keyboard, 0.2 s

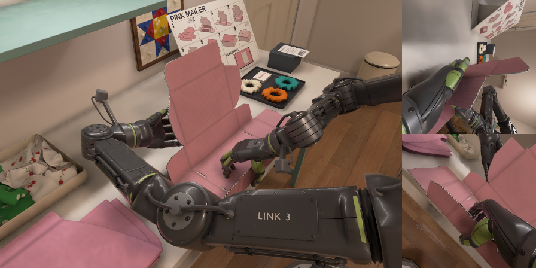R 109 581 518, -6 100 2, -92 -6 39, 57, tips 15 13 125, 21 85 125, 4 86 125, -12 78 122, -28 80 109. L -31 429 583, 96 -22 17, -3 -70 -72, 29, tips 55 -104 75, 27 -143 97, 4 -153 102, -18 -145 98, -40 -123 85. Base. Camera 596, 0 64 77, 100 0 0

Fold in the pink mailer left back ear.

R> x3 L> a17 f14 s30 i2 q1 j2 x1
